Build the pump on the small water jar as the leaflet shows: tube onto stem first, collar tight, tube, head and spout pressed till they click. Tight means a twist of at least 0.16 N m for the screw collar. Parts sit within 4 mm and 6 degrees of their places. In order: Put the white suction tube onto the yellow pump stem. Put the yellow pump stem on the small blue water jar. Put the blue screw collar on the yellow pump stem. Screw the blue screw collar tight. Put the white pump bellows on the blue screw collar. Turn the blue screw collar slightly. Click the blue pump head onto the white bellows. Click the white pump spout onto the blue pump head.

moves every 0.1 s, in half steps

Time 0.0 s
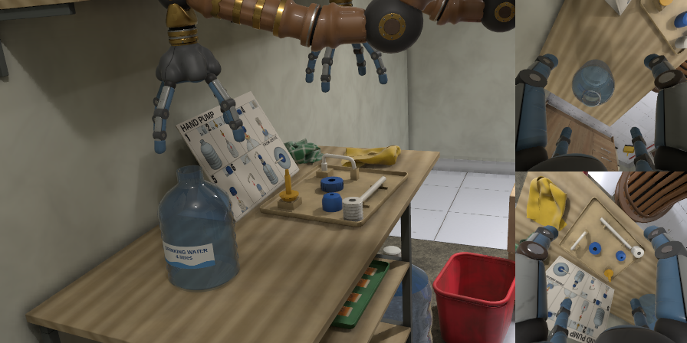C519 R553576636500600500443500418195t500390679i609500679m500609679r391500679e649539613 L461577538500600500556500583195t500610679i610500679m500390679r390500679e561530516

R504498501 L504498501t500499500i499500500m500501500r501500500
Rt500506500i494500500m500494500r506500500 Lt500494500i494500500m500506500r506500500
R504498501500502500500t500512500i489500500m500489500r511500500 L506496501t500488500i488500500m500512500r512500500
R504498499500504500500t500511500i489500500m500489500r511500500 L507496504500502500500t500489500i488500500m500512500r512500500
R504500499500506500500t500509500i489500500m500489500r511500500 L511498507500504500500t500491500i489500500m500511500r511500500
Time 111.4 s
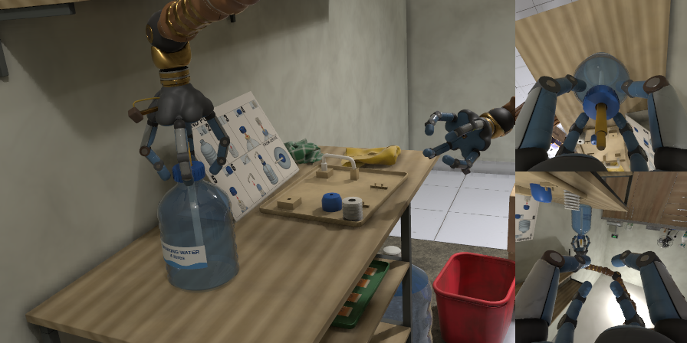C519 R605617597423497436551438441060t500460679i540500679m500539679r460500679e744558641 L456595529500600500401500485080t500550679i550500678m500450679r451500679e516495449

L502498499500416500500
L502498500500416500500e501512502
L504498501500416500500
L504498501498416500500
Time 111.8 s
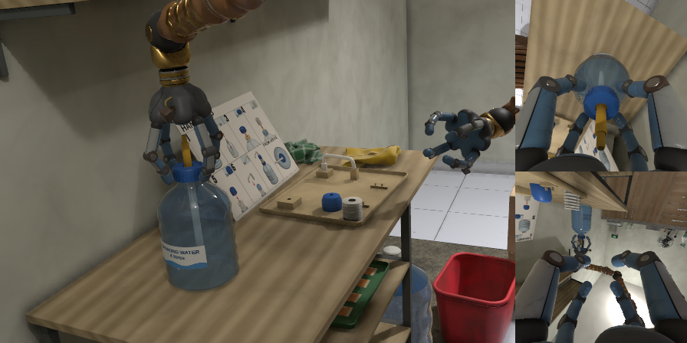C519 R605617597423497436551438441060t500460679i540500679m500539679r460500679e744558641 L456595529500600500431501427080t500550679i550500678m500450679r451500679e517498448

L502498500498416500500e503516503
L502496500500416502500
L504498499500416500500e504514501
L504498501500416500500
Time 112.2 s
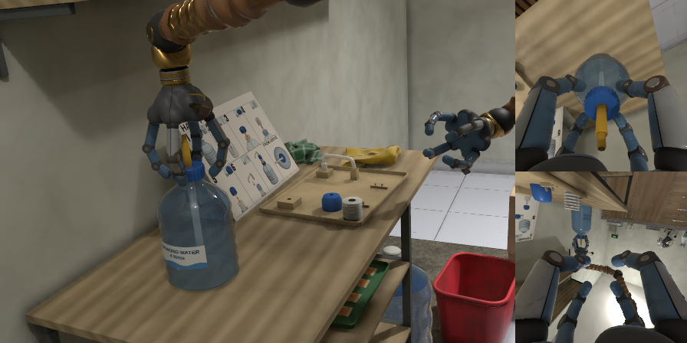C519 R605617597423497436551438441060t500460679i540500679m500539679r460500679e744558641 L456595529500600500491500400080t500550679i550500678m500450679r451500679e518502448

L502498500500416500500
L504500501500416500500e503518503
L502498500500416500500
L502496500500416500500
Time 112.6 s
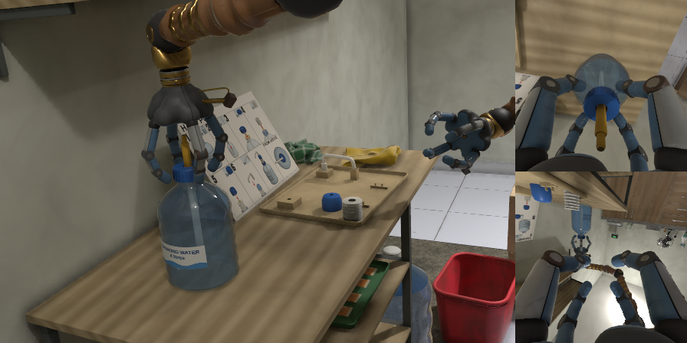C519 R605617597423497436551438441060t500460679i540500679m500539679r460500679e744558641 L456595529500600500554500416080t500550679i550500678m500450679r451500679e519506448

L504498499500436500500e503514503
L504498499500472502500
L502498500500494502500
L504498501
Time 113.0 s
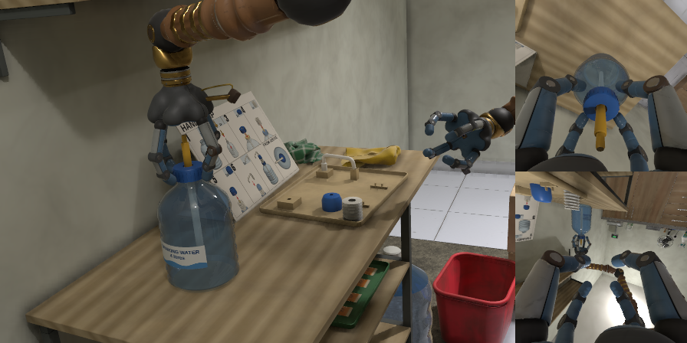C519 R605617597423497436551438441060t500460679i540500679m500539679r460500679e744558641 L456595529500600500576500436080t500550679i550500678m500450679r451500679e520508447

hold
Lt500496500i496500500m500505500r504500500
hold
Lt500496500i496500500m500505500r504500500
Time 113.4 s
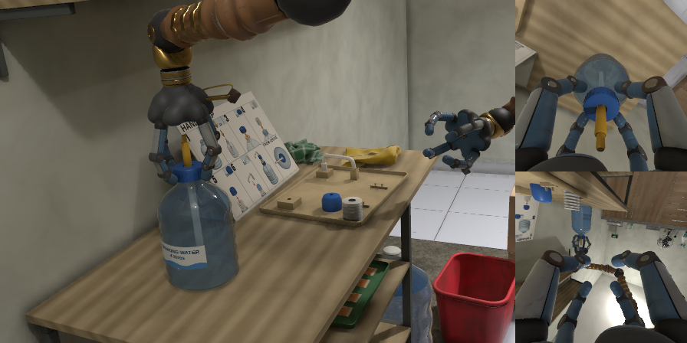C519 R605617597423497436551438441060t500460679i540500679m500539679r460500679e744558641 L456595529500600500576500435073t500546679i547500678m500454679r454500679e520508447

Lt500496500i496500500m500505500r504500500
Lt500496500i496500500m500505500r504500500
Lt500496500i496500500m500505500r504500500
Lt500496500i496500500m500505500r504500500
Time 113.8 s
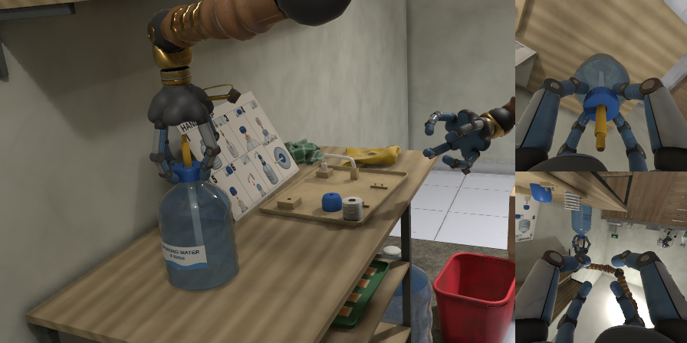C519 R605617597423497436551438441060t500460679i540500679m500539679r460500679e744558641 L456595529500600500576500435064t500542679i543500678m500458679r457500679e520508447

Lt500496500i496500500m500500499r501500500
Lt500496500i496500500m500499499r499500500
Lt500501500i496500500
Li500500501
Lt500490496i488500495m500515495r515500495
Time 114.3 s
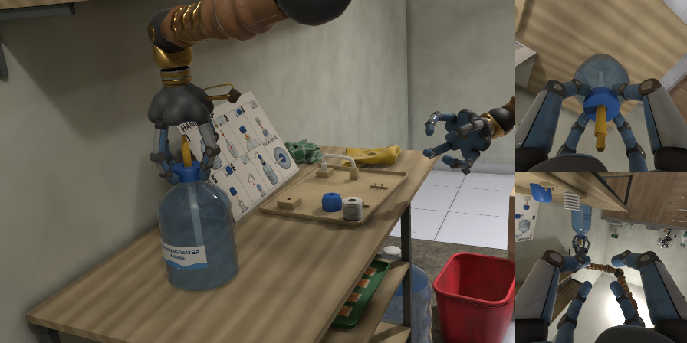C519 R605617597423497436551438441060t500460679i540500679m500539679r460500679e744558641 L456595529500600500576500435064t500541679i540500679m500457678r457500679e520508447

Lt500480492i474500488m500528489r529500488
Lt500473487i464500480m500537481r538500481
Lm500536482
hold
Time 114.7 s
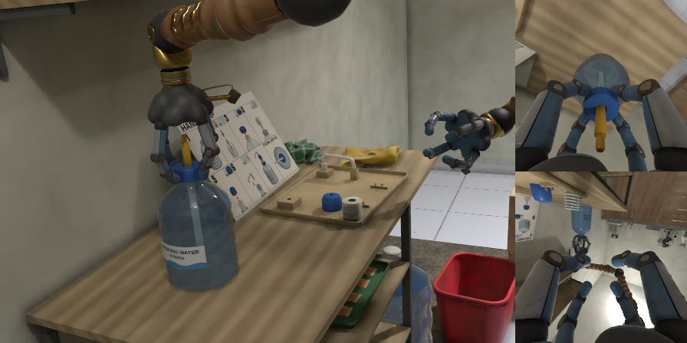C519 R605617597423497436551438441060t500460679i540500679m500539679r460500679e744558641 L456596529500600500576500435058t500537678i538500678m501460678r460499678e520508447

Lt500476488i466500482r535501482
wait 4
L502494500
hold
hold
hold
L504498501
L504500501
L502500500
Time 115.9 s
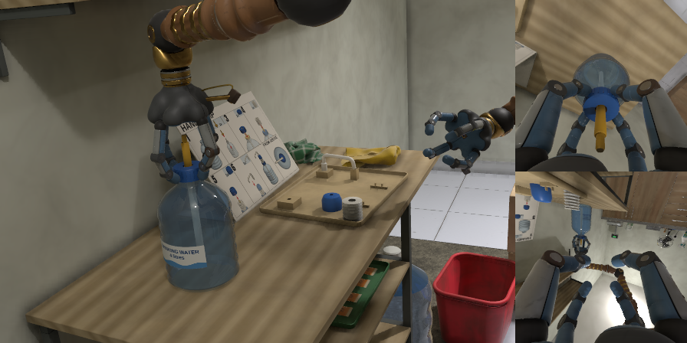C519 R605617597423497436551438441060t500460679i540500679m500539679r460500679e744558641 L456596529500600500576500435058t500537678i538500678m501460678r460499678e520508447

L502502500500502500500
L502504500500512500500i466499482m498535482
L502504500500524500500
L502502500500530500500
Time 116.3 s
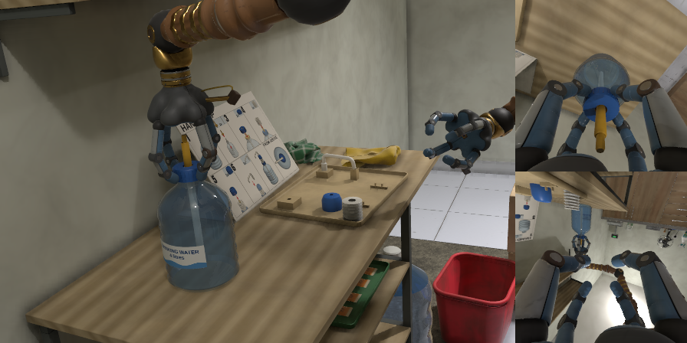C519 R605617597423497436551438441060t500460679i540500679m500539679r460500679e744558641 L456596529500600500568500426058t500537678i538500678m500460678r460500678e520508448

L502502500500528500500
L502504500500516500500
L502502500500506500500
hold
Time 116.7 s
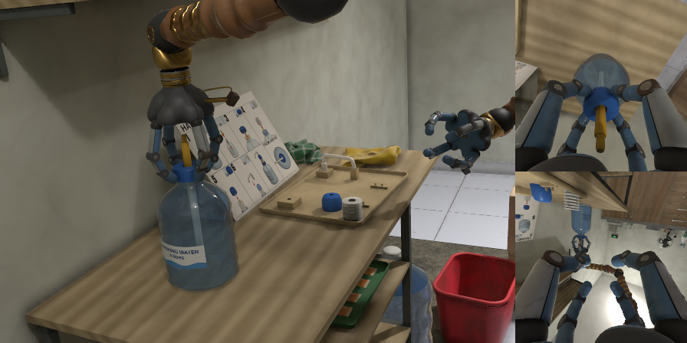C519 R605617597423497436551438441060t500460679i540500679m500539679r460500679e744558641 L456596529500600500560500420058t500537678i538500678m500460678r460500678e519507448

hold
L502502500500512500500e495494505
L502502500500526500500
L502504500500530500500
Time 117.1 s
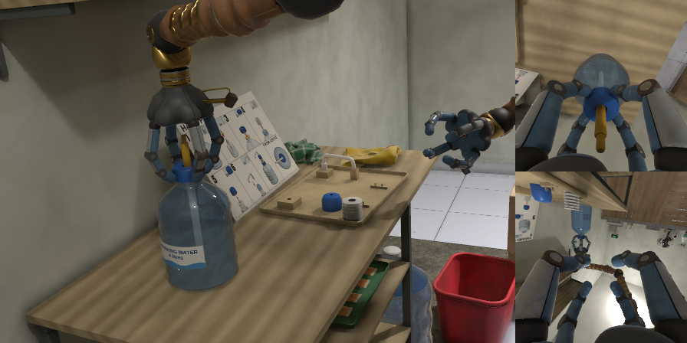C519 R605617597423497436551438441060t500460679i540500679m500539679r460500679e744558641 L456596529500600500549500413058t500537678i538500678m500460678r460500678e519506448

L504502501500528500500
L504502501500516500500
hold
L504502501500502500500
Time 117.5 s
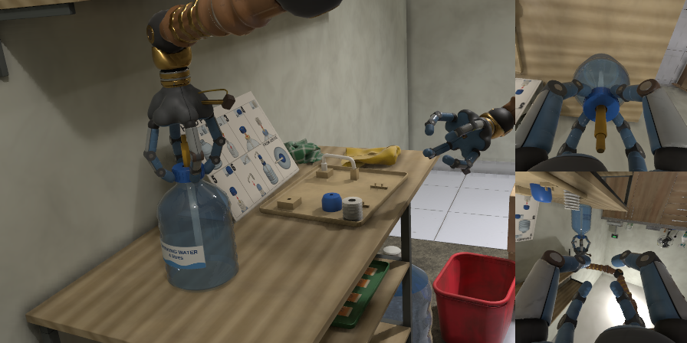C519 R605617597423497436551438441060t500460679i540500679m500539679r460500679e744558641 L456596529500600500541500409058t500537678i538500678m500460678r460500678e519505448

hold
L503502503500502500500
L503502503500512500500
L504502501500524498500
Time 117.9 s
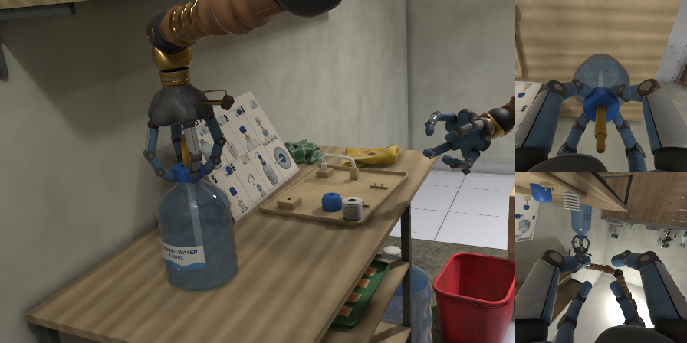C519 R605617597423497436551438441060t500460679i540500679m500539679r460500679e744558641 L456596529500600500534500406058t500537678i537500678m500460678r460500678e519505448

L504502501500530498500i467498483e495492505
L504502501500528500500
L506502501500518500500
hold
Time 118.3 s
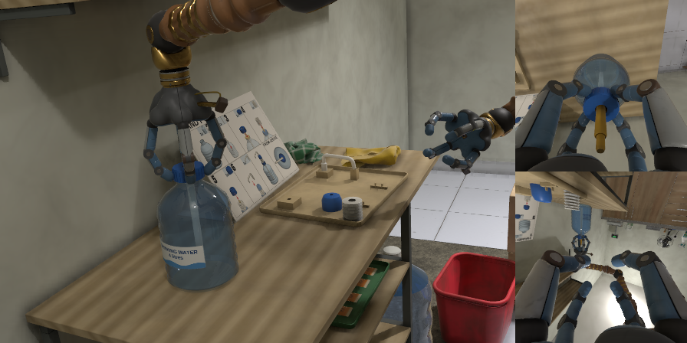C519 R605617597423497436551438441060t500460679i540500679m500539679r460500679e744558641 L456596529500600500519500402058t500537678i537499678m500460678r460500678e518504448

hold
L503502503500512500500
L503502503500526500500
L503502503500530500500
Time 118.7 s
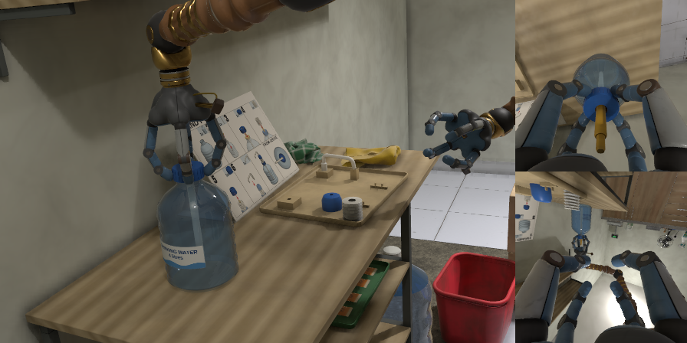C519 R605617597423497436551438441060t500460679i540500679m500539679r460500679e744558641 L456596529500600500506500400058t500537678i537500678m500460678r460500678e518503448

L503504503500528500500
L506502501500518498500
Le497496503
L503504503500500500500
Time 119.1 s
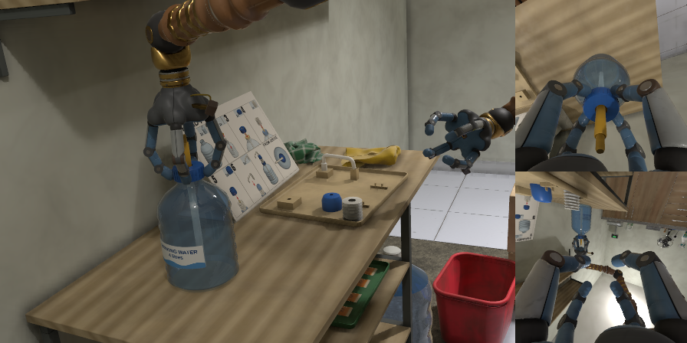C519 R605617597423497436551438441060t500460679i540500679m500539679r460500679e744558641 L456596529500600500496500400058t500537678i537500678m500460678r460500678e518502448

hold
hold
L504502501500514500500
L504502501500526500500
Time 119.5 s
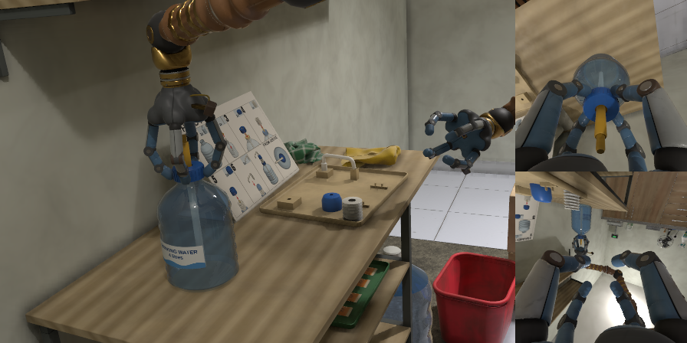C519 R605617597423497436551438441060t500460679i540500679m500539679r460500679e744558641 L456596529500600500489500401058t500537678i537500678m500460678r460500678e518502448

L504502501500528500500
L504502501500528500500
L506502501500518500500
hold
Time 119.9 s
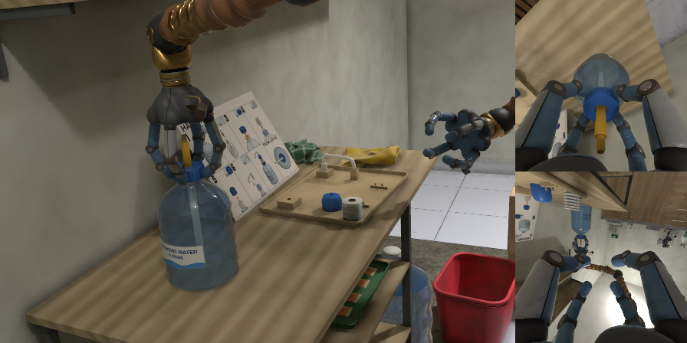C519 R605617597423497436551438441060t500460679i540500679m500539679r460500679e744558641 L456596529500600500474500404058t500537678i537499678m500460678r460500678e518502448

L504502501
hold
L504502501500502498500
L504502501500514500500i468500484m500536482
L504502501500524500500e494492507
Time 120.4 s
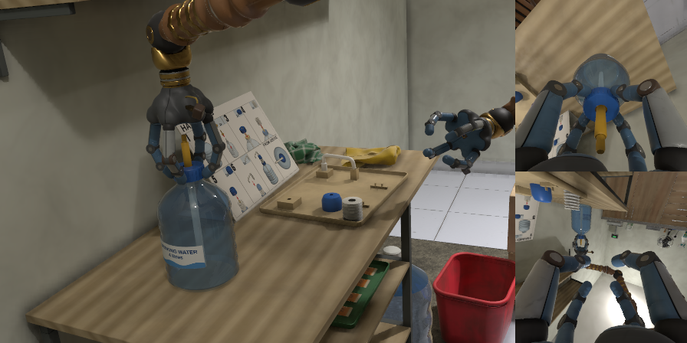C519 R605617597423497436551438441060t500460679i540500679m500539679r460500679e744558641 L456596529500600500467500406058t500537678i537499678m500460678r460500678e518501448

L504502501500528500500
L504502501500528500500
L504502501500518500500
hold
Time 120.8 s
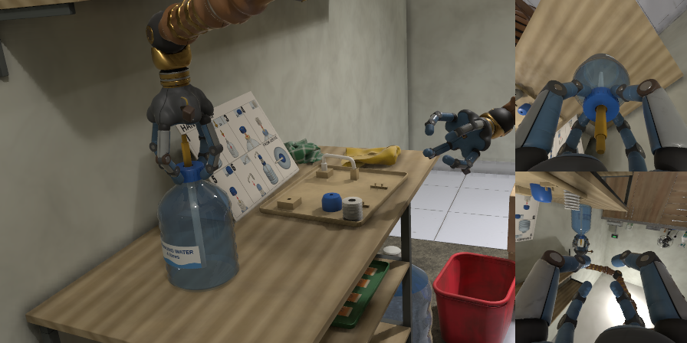C519 R605617597423497436551438441060t500460679i540500679m500539679r460500679e744558641 L456596529500600500453500412058t500537678i537500678m500460678r460500678e517500448

hold
L504506501
L504508501
L504510501
L504512501500502498500
L504512501500508498500
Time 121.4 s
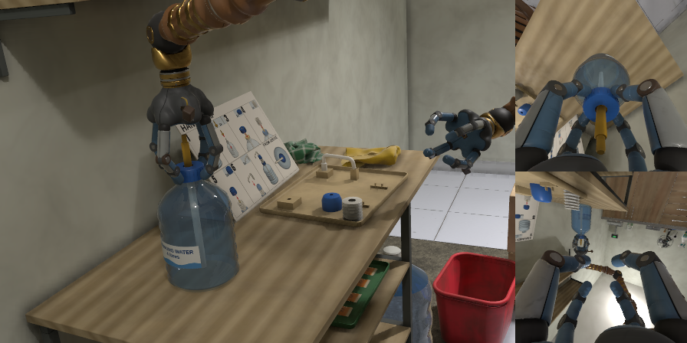C519 R605617597423497436551438441060t500460679i540500679m500539679r460500679e744558641 L456596529500600500453500412058t500537678i537500678m500460678r460500678e517500448

L504512501500512500500
L504512501500514500500
L504512501500514500500
Lt501475488r536499482
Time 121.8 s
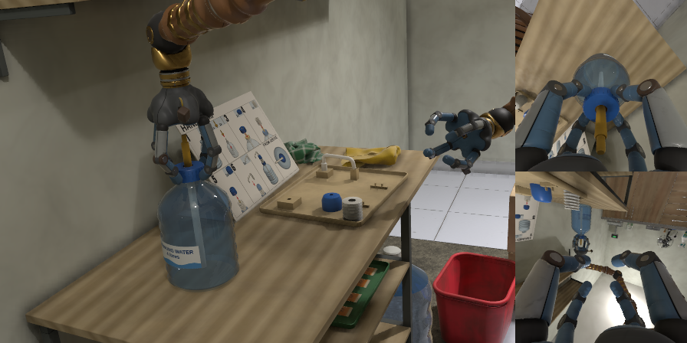C519 R605617597423497436551438441060t500460679i540500679m500539679r460500679e744558641 L456596529500600500446500416058t500537678i537499678m500460677r460500678e517500448

hold
hold
L504512501500508498500
L504512501500514498500
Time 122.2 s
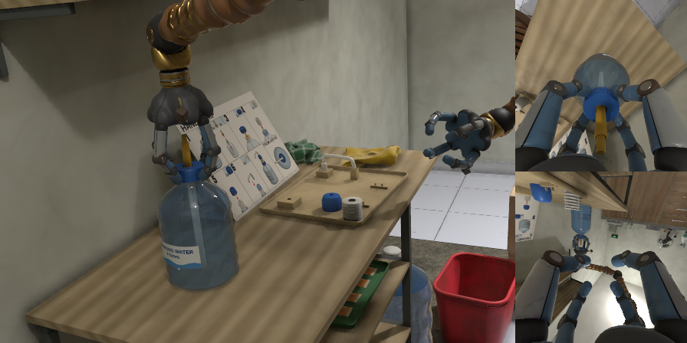C519 R605617597423497436551438441060t500460679i540500679m500539679r460500679e744558641 L456596529500600500444500417058t500537678i537499678m500460677r460500678e517500448

L504512501500516500500
L504512501500514500500
L504512501500510500500
Le497500505
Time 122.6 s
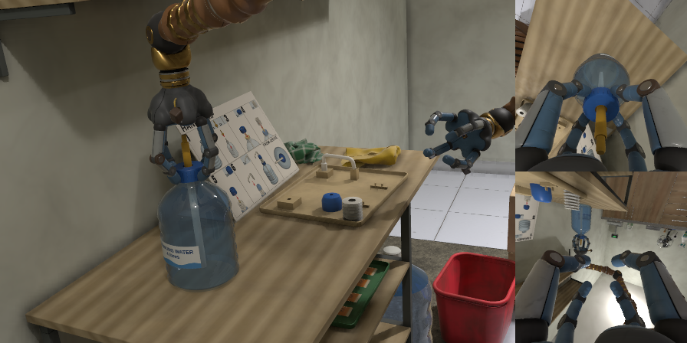C519 R605617597423497436551438441060t500460679i540500679m500539679r460500679e744558641 L456596529500600500436500423058t500537678i537499678m500460677r460500678e517500448

hold
hold
L504512501500508500500
L504512501500514500500
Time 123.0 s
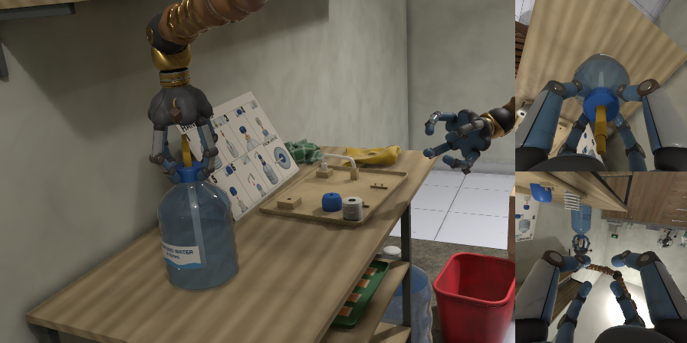C519 R605617597423497436551438441060t500460679i540500679m500539679r460500679e744558641 L456596529500600500434500425058t500537678i537499678m500460677r460500678e517499448

L504512501500516498500
L504512501500514498500
L506512501500510500500
hold
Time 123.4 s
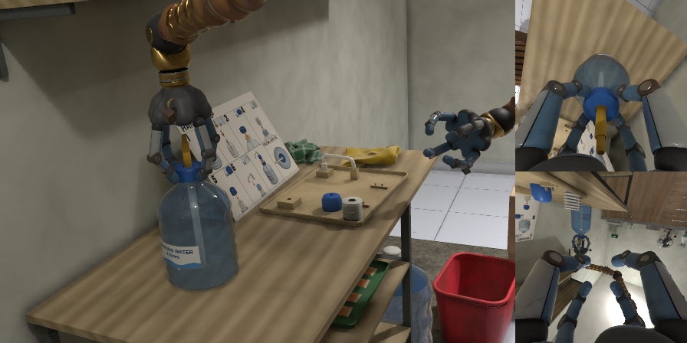C519 R605617597423497436551438441060t500460679i540500679m500539679r460500679e744558641 L455596529500600500429500430058t500537678i537499678m500460678r460500678e516498448

hold
hold
L504512499500508500500
L504512499500512500500
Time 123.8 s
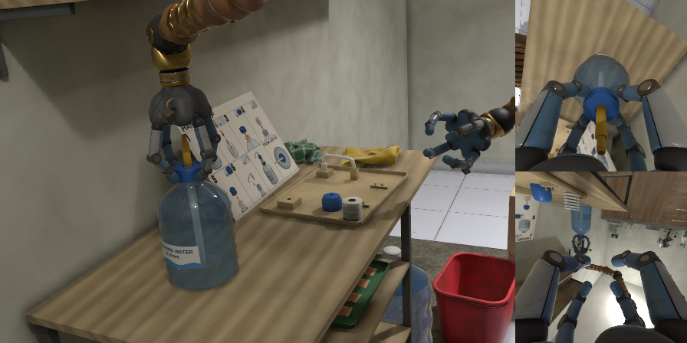C519 R605617597423497436551438441060t500460679i540500679m500539679r460500679e744558641 L456596529500600500426500433058t500537678i537499677m499460677r460501678e516498448

L504512501498514500500t501475488i469502485m502536482r536497481
L504512501499516498500
hold
L504512499500506500500
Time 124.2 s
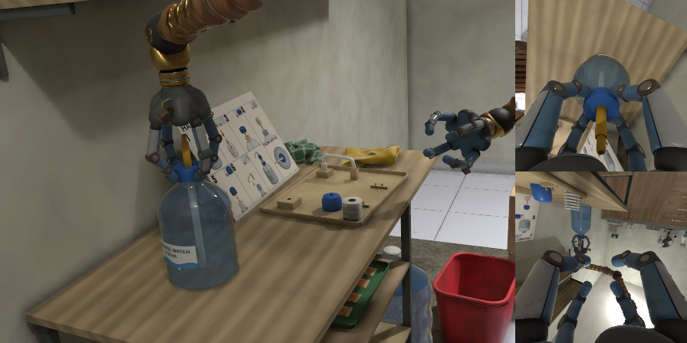C519 R605617597423497436551438441060t500460679i540500679m500539679r460500679e744558641 L455596529500600500422500438058t500537678i537499678m499460678r460500678e516498449

hold
hold
hold
L504508499
L504504499500500500500
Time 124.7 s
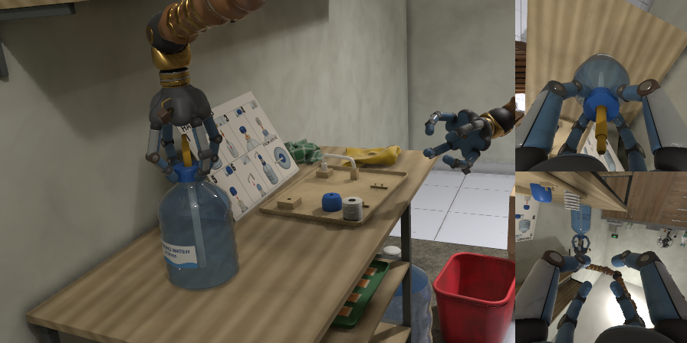C519 R605617597423497436551438441060t500460679i540500679m500539679r460500679e744558641 L456596529500600500421500438058t500537678i537499678m500460678r460500678e516498449

L504502499t501475488i469502485m502536481r536497481
L502498499
hold
hold
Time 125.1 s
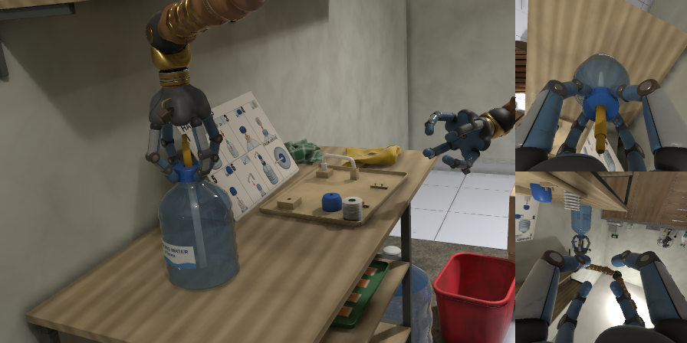C519 R605617597423497436551438441060t500460679i540500679m500539679r460500679e744558641 L456596529500600500422500438058t500537678i538501678m502460678r461498678e516498449

Lt501475488i467499484m499536481r535500482
L504498501500500500500
Lt501481491i475499489m499528487r527500487
Lt500493498i491500497m500510497r510500497
Lt500501500i501500500m500499500r499500500
Lt500501500m500499500r499500500
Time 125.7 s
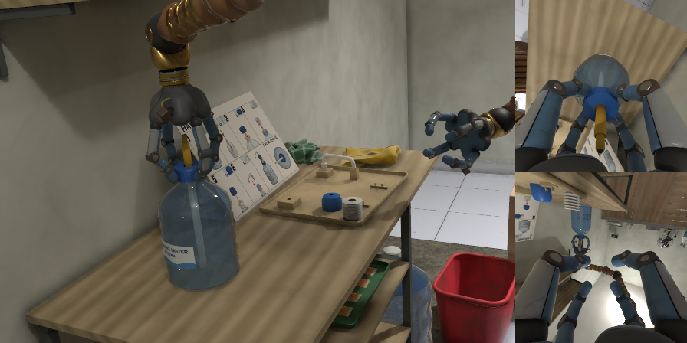C519 R605617597423497436551438441060t500460679i540500679m500539679r460500679e744558641 L456596529500600500422500438059t500538678i539501678m503459678r460498678e516498449

Lt500502500i501500500m500499500r498500500
Li501500500m500498500r498500500
Lt500506500i506500500m499494500r495500500
Lt500509500i509499500m498492500r493501500
Li507499500m498495500r495501500
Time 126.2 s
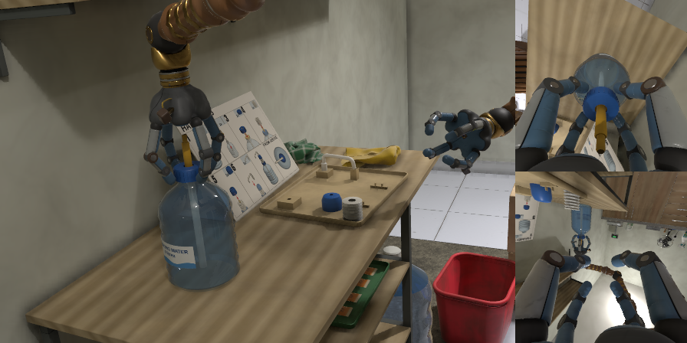C519 R605617597423497436551438441060t500460679i540500679m500539679r460500679e744558641 L456596529500600500422500438075t500547678i547500679m501452678r453499678e516498449

Lt500504500
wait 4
L502500499
hold
hold
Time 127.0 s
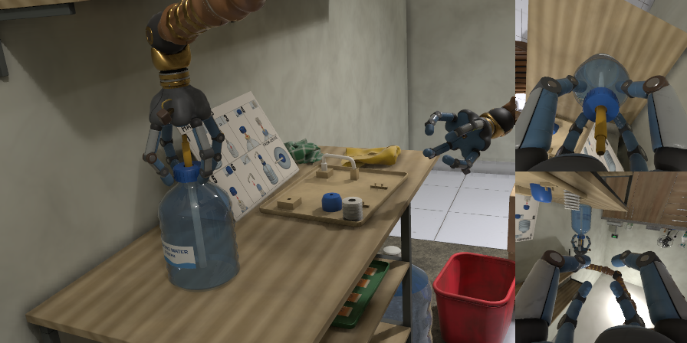C519 R605617597423497436551438441060t500460679i540500679m500539679r460500679e744558641 L456596529500600500422500438078t500549678i549500679m500451678r452499678e516498449

L502498500
hold
Lt500498500i498500500m500501500r502501500
L504494501t500496500i496500500m500504500r503501500
L504490501
L502486499501500502500e499490498
